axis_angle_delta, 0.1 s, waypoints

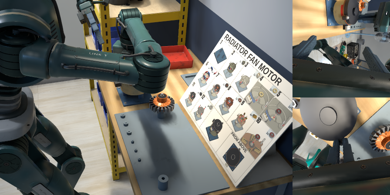R 369 -24 121, 0 0 -100, 83 -56 -1, 9. L 302 217 178, 19 -79 -59, -24 -62 75, 110. Base. Camera 139 -965 711, 24 78 -57, 96 -29 1

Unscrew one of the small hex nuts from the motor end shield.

right position: 0.0 0.0 0.0; gripper: 0.7
left position: 0.0 0.1 0.1
base: 0.0 -0.1 0.0
